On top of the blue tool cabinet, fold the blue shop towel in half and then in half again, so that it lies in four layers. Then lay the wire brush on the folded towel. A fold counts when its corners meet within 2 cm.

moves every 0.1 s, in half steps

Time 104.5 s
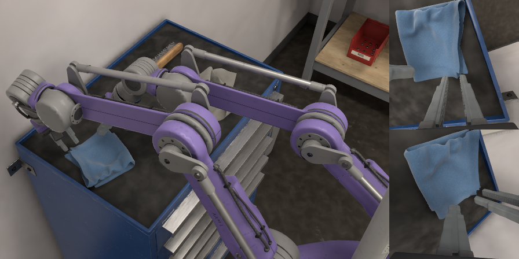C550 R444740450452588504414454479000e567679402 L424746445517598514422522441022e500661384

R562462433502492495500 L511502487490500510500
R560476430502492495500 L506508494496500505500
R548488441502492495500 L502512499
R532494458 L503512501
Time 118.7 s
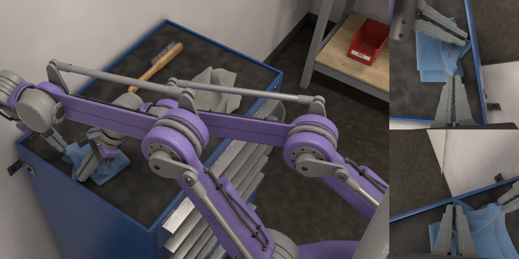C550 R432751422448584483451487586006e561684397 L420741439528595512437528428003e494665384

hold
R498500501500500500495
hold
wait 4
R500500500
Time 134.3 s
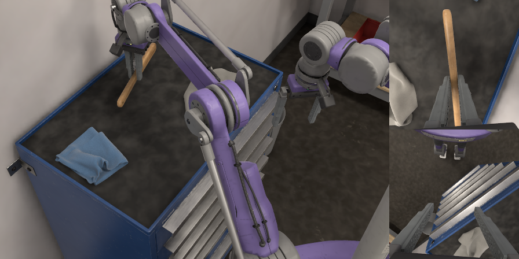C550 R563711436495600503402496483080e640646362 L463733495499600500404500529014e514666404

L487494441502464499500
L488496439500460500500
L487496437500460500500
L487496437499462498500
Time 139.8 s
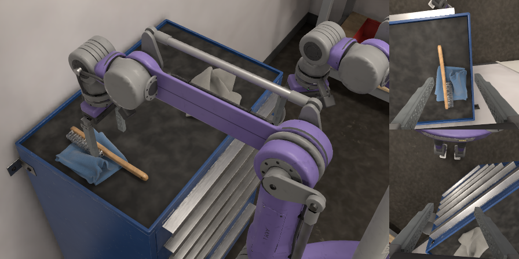C550 R563711436495600503402496483080e640647362 L455711421500600500441500419080e540645360

done
